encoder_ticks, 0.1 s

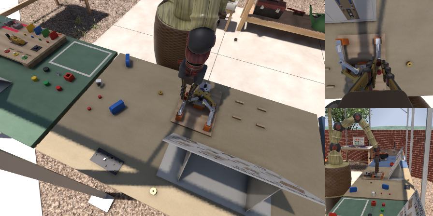R joints -1 13 39 101 0 27 19, 510 6 941, 0 0 -100, -32 -95 0, 13. Torso joints 315. Base. Camera 950 -89 1501, -55 -1 -83, -7 100 4
2042,2193,2493,3199,2049,2352,2266,13,315,0,0,2048

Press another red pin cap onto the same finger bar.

2041,2198,2496,3196,2049,2346,2266,0,315,0,0,2048
